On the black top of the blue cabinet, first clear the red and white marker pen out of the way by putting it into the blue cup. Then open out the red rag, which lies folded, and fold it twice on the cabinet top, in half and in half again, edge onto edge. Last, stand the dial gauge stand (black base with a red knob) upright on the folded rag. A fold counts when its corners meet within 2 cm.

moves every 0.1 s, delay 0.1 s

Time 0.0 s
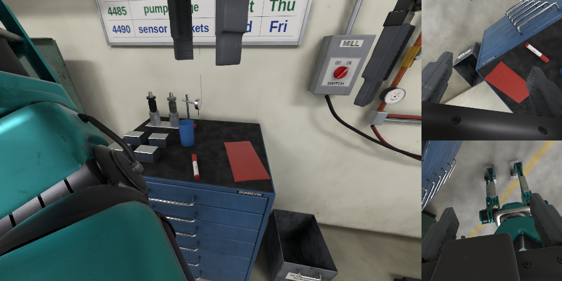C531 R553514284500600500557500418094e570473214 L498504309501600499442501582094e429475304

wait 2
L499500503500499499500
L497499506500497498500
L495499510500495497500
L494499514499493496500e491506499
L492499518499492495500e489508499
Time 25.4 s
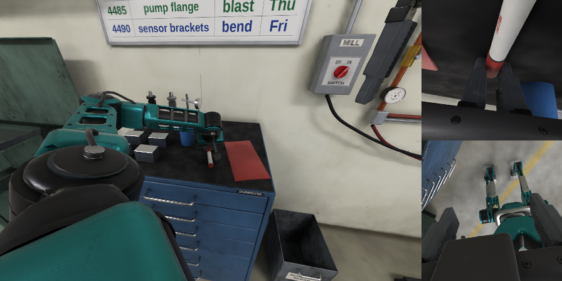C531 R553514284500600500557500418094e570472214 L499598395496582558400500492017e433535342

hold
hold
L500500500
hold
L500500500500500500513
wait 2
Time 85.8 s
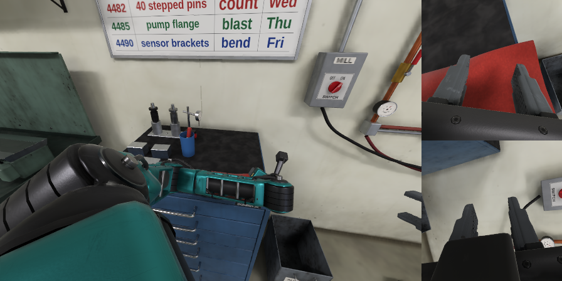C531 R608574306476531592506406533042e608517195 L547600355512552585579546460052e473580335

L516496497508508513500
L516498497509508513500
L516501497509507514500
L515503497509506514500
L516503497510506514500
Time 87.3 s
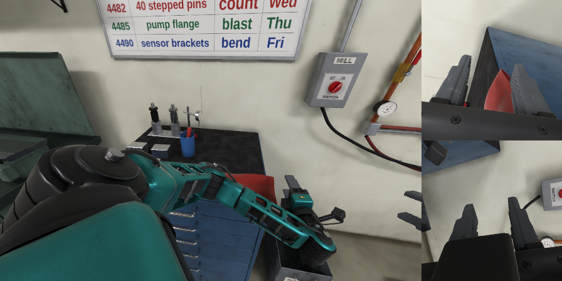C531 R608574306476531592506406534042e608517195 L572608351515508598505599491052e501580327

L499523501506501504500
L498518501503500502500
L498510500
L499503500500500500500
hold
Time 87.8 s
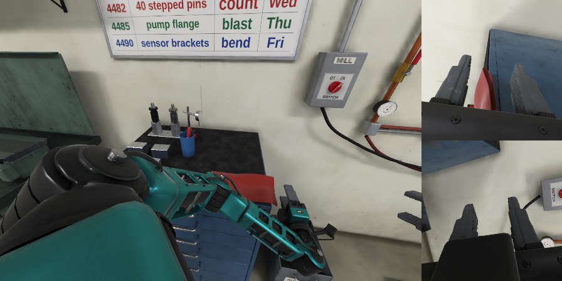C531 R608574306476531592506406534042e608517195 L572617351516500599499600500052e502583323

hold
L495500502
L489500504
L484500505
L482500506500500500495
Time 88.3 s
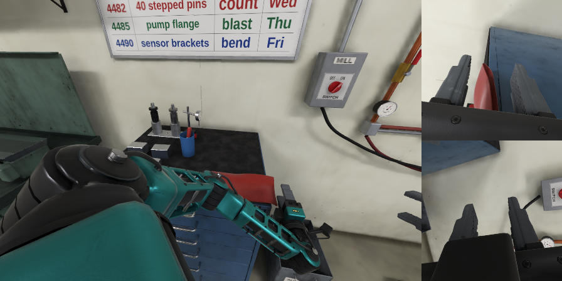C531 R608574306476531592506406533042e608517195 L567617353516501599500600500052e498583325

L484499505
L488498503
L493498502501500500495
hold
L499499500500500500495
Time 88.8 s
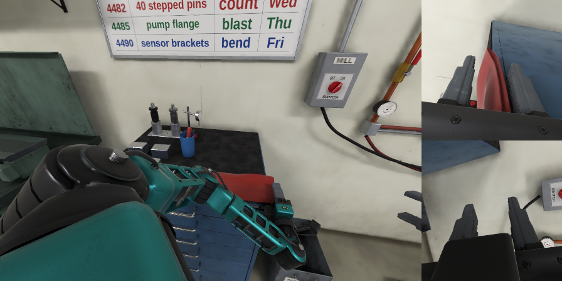C531 R608574306476531592506406533042e608517195 L562616355517500599499600500042e493582329

L500498500
L500498500500500500495
hold
L500500500500500500495
hold
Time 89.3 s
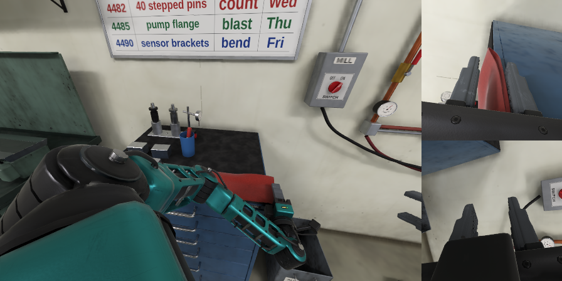C531 R608574306476531592506406533042e608517195 L562616354517500599499600500027e493582329

L500500500500500500495
hold
L500500500500500500495
hold
L500500500500500500495
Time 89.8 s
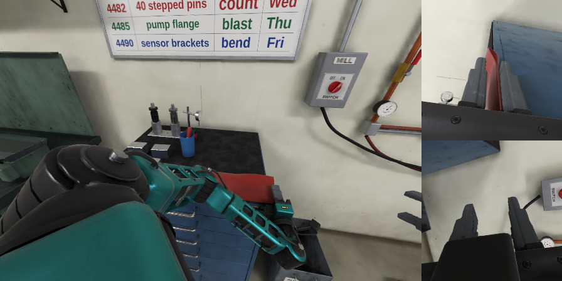C531 R608574306476531592506406533042e608517195 L562616354517500599499600500017e493582329

hold
hold
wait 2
L500500500500500499496
hold
L500500500500500500497
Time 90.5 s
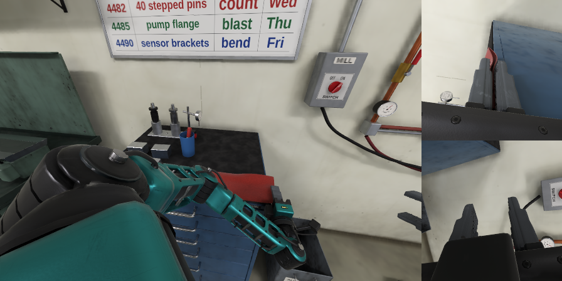C531 R608574306476531592506406533042e608517195 L562616354517500599500600500008e493582329

hold
hold
hold
hold
hold
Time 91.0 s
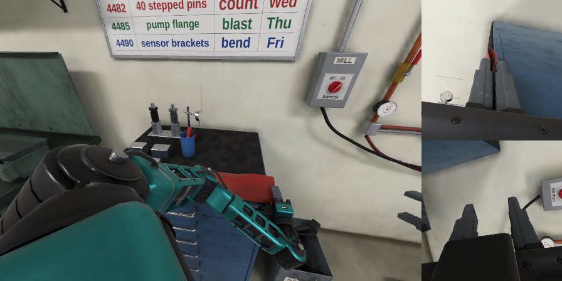C531 R608574306476531592506406533042e608517195 L562616354517500599500600500007e493582329

hold
hold
hold
hold
hold
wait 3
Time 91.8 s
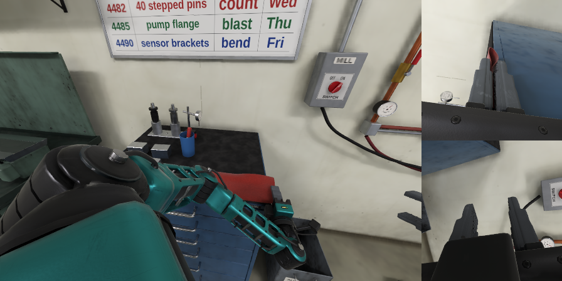C531 R608574306476531592506406533042e608517195 L562616354517500599500600500007e493582329

hold
hold
hold
hold
hold
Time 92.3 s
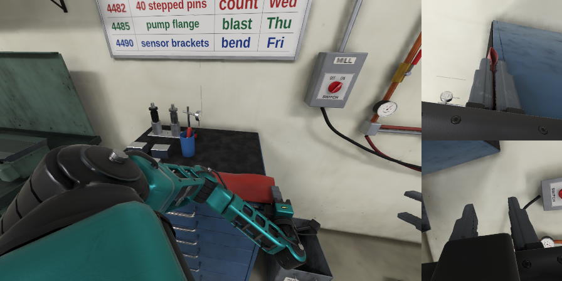C531 R608574306476531592506406533042e608517195 L562616354517500599500600500007e493582329

hold
hold
hold
hold
hold
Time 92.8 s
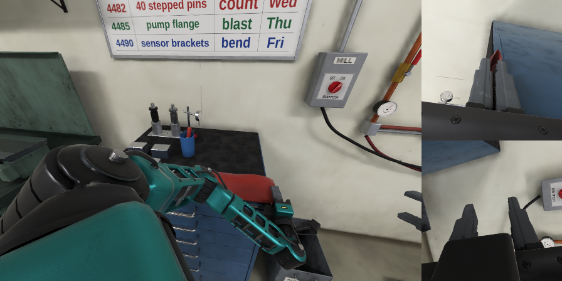C531 R608574306476531592506406533042e608517195 L562616354517500599500600500007e493582329

hold
hold
hold
hold
hold
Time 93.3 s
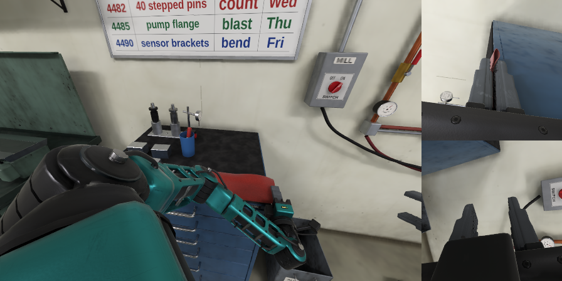C531 R608574306476531592506406533042e608517195 L562616354517500599500600500007e493582329

hold
hold
hold
hold
hold
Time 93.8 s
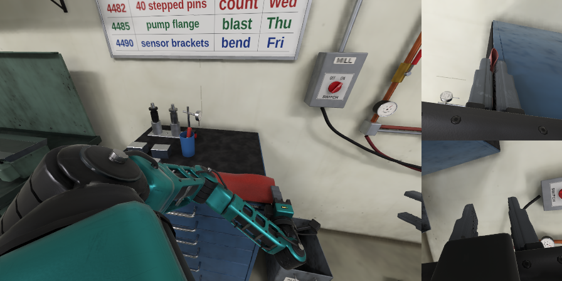C531 R608574306476531592506406533042e608517195 L562616354517500599500600500007e493582329

hold
hold
hold
hold
hold
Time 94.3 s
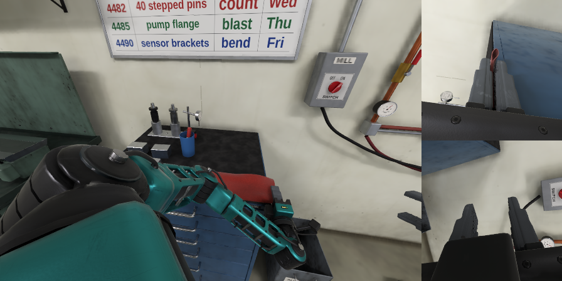C531 R608574306476531592506406533042e608517195 L562616354517500599500600500007e493582329

hold
hold
hold
hold
hold
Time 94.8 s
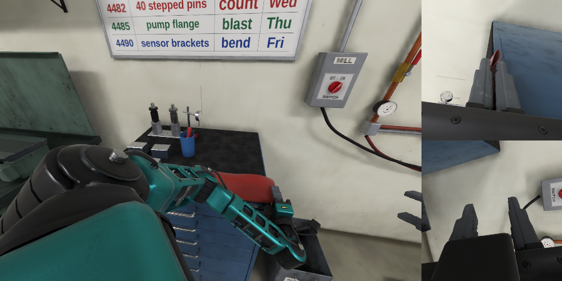C531 R608574306476531592506406533042e608517195 L562616354517500599500600500007e493582329

hold
hold
hold
hold
hold
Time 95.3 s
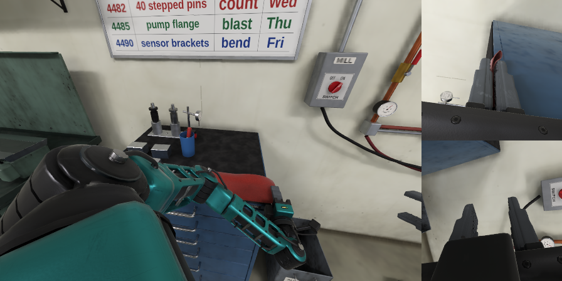C531 R608574306476531592506406533042e608517195 L562616354516500599500600500007e493582329

hold
hold
hold
hold
hold
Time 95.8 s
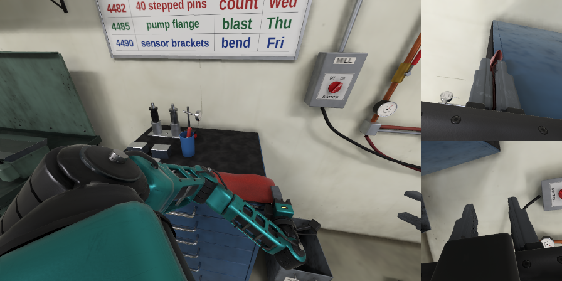C531 R608574306476531592506406533042e608517195 L562616354517500599500600500007e493582329

hold
hold
hold
hold
hold
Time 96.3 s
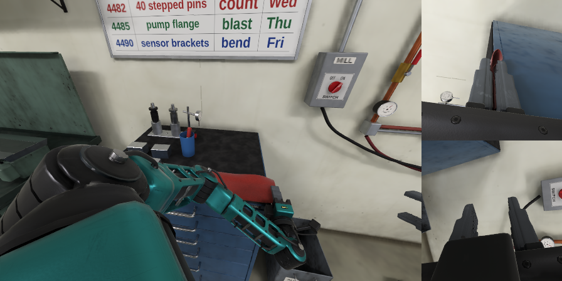C531 R608574306476531592506406533042e608517195 L562616354517500599500600500007e493582329

hold
hold
L500496500499500496500
L499490500499500491500
L498486501498500487500
L498483501497500484500
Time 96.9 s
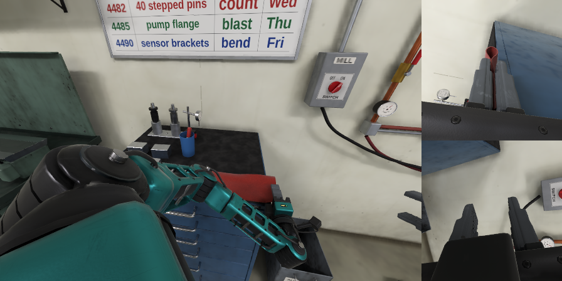C531 R608574306476531592506406533042e608517195 L561612355517500599512599498007e492581330

L497482500497500483500
L496482501498499482500
L494483501498499482500
L493483501497500482500
L492483501497501482500e485501502
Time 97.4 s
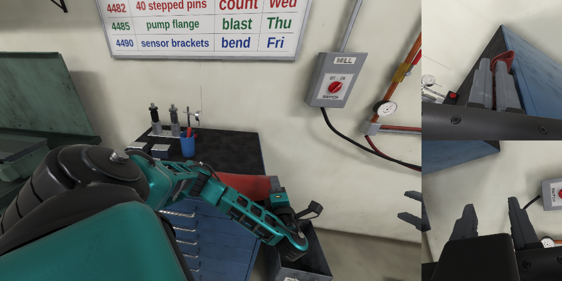C531 R608574306476531592506406533042e608517195 L559602355516500599545589493007e487580333

L491484501498500483500e483506499
L490484502498500482500e483507498
L489485502497500482500e482507497
L488486502497500482500e481507496
L487487502498500482500e482508495
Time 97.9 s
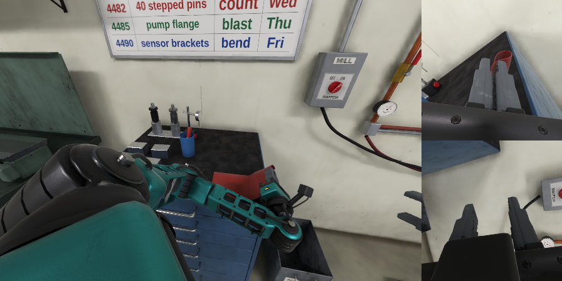C531 R608574306476531592506406533042e609517195 L553594356516500599572568488007e477584332

L486488502498500483500e481508494
L486488502497500483500e481507493
L485489502497500482500e480507493
L484491503498500482500e480506493
L483492503498500482500e481503495
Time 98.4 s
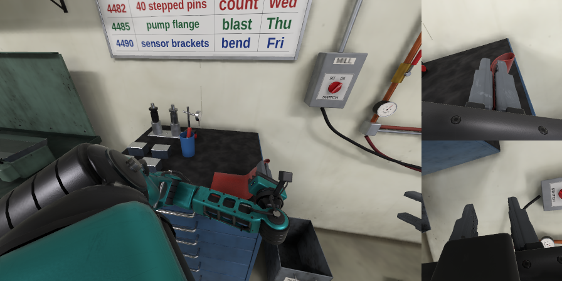C531 R608574306476531592506406533042e608517195 L545588357516500599590540485007e466587328

L483493502497500482500
L483495502497500482500
L482496503497500483500
L482497503498499483500
L482498503498499482500
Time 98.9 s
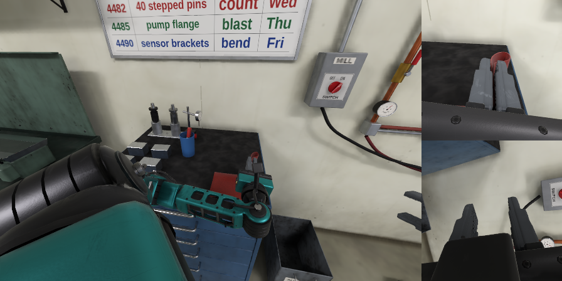C531 R608574306476531592506406533042e608517195 L535585359516500599598506484007e456586328

L482499503497500482500
L481500503497500482500
L482502503497500483500
L483503503498500484500
L486503502498500486500
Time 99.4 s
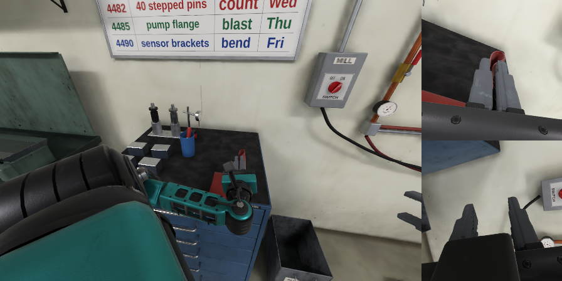C531 R608574306476531592506406533042e608517195 L525585361516500599595473484007e445582327

L489502501498500489500
L494501501499500494500
hold
hold
hold
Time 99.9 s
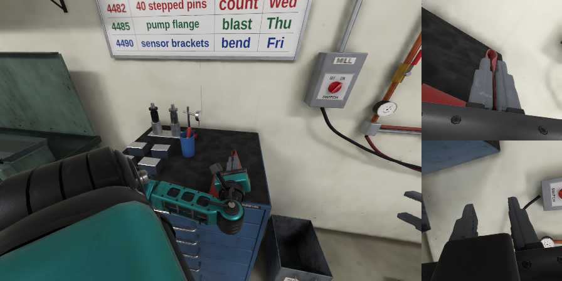C531 R608574306476531592506406533042e608517195 L522586361516500599591463485007e442581327

hold
hold
hold
hold
hold
hold
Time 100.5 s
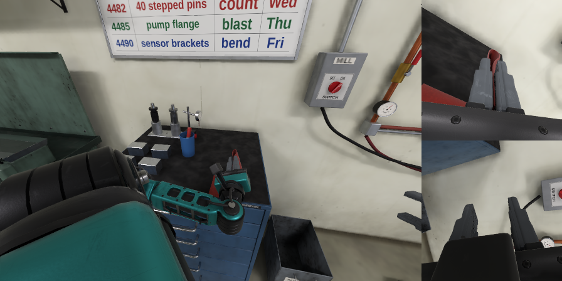C531 R608574306476531592506406533042e608517195 L522586361516500599592463485007e442581327

hold
hold
hold
hold
hold
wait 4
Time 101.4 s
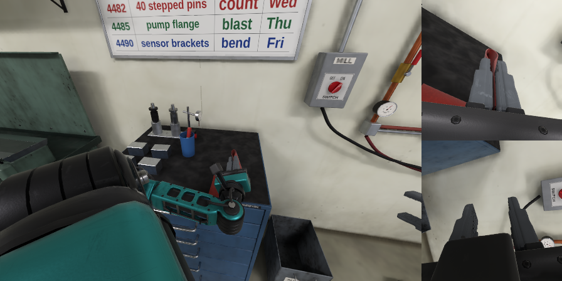C531 R608574306476531592506406533042e608517195 L522586361516500599592463485007e442581327

hold
hold
hold
hold
hold
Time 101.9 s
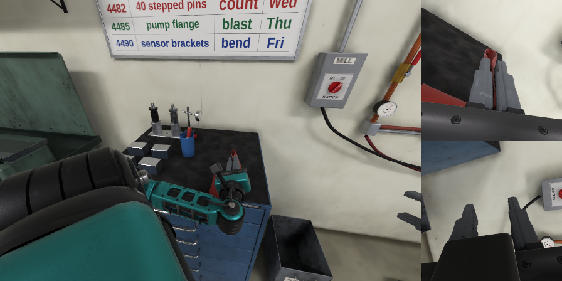C531 R608574306476531592506406533042e608517195 L522586361516500599592463485007e442581327

hold
hold
hold
hold
hold
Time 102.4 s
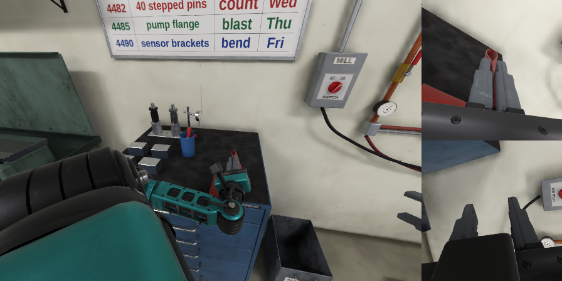C531 R608574306476531592506406533042e608517195 L522586361516500599592463485007e442581327

hold
hold
hold
hold
hold
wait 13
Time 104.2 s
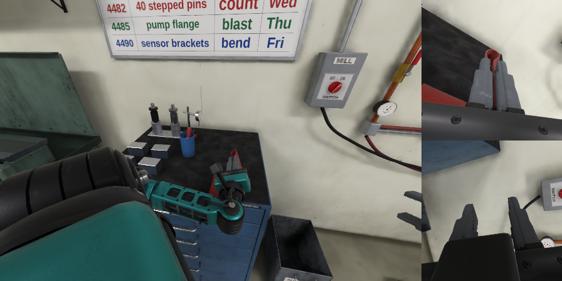C531 R608574306476531592506406533042e608517195 L522586361516500599592463485007e442581327

hold
hold
hold
hold
hold
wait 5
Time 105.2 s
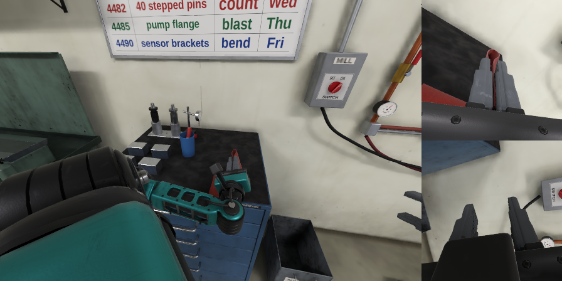C531 R608574306476531592506406533042e608517195 L522586361516500599592463485007e442581327

hold
hold
hold
hold
hold
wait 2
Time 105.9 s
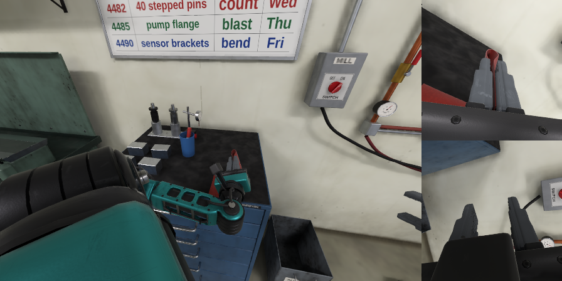C531 R608574306476531592506406533042e608517195 L522586361516500599592463485007e442581327

hold
hold
hold
hold
hold
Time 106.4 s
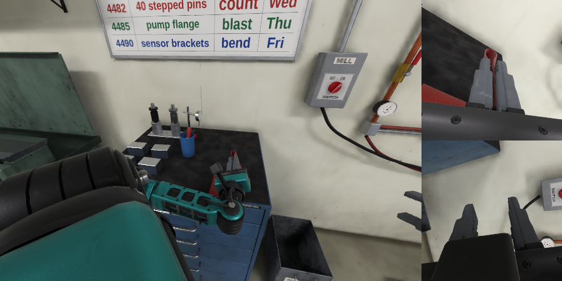C531 R608574306476531592506406533042e608517195 L522586361516500599592463485007e442581327

hold
hold
hold
hold
hold
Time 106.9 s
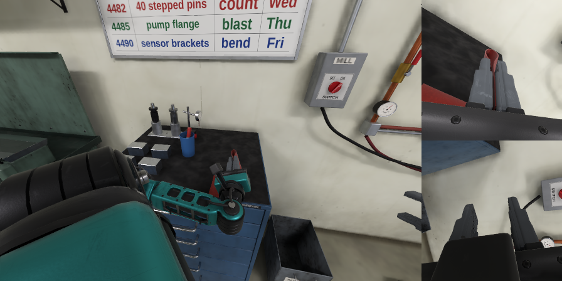C531 R608574306476531592506406533042e608517195 L522586361516500599592463485007e442581327

hold
hold
hold
hold
hold
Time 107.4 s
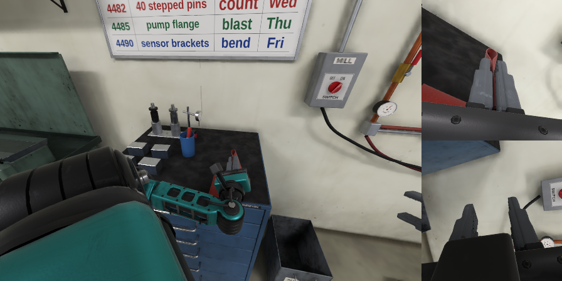C531 R608574306476531592506406533042e608517195 L522586361516500599592463485007e442581327

hold
hold
hold
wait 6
L498502501499500496500
L495504501498500492500
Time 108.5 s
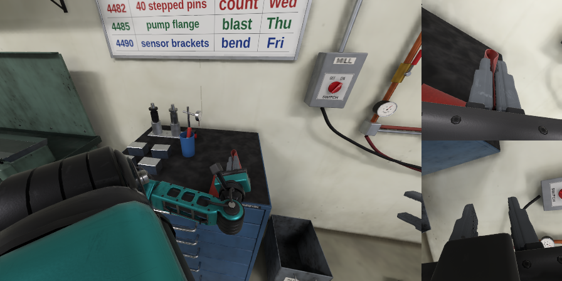C531 R608574306476531592506406533042e608517195 L521586361516500599591460485007e442581327

L493506501498500488500
L492507501498501485500
L491509501497501484500
L490510501497501484500
L490511501497500484500
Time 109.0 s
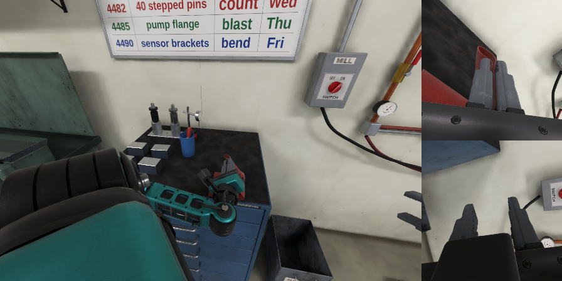C531 R608574306476531592506406533042e608517195 L517591362518500598576437486007e436579325

L490512501497500483500
L489513501497501483500
L489514500497501484500
L489515500497501484500
L489516501496500485500e493496498
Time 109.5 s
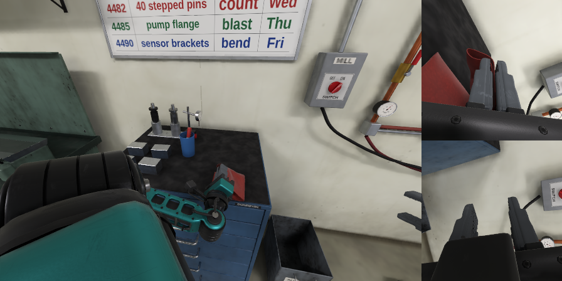C531 R608574306476531592506406533042e608517195 L511598362519500598553416490007e431578322

L490517501495500486500
L491517500495501487500
L493515500496501490500
L495513500496500493500
L497511500497500495500
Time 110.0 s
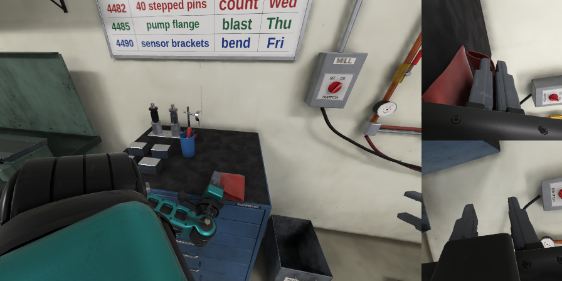C531 R608574306476531592506406533042e608517195 L506607362520504598533406497007e428577321

L498508500498500498500
L499504500
hold
hold
L500499500501500501511
L500498500501500504500
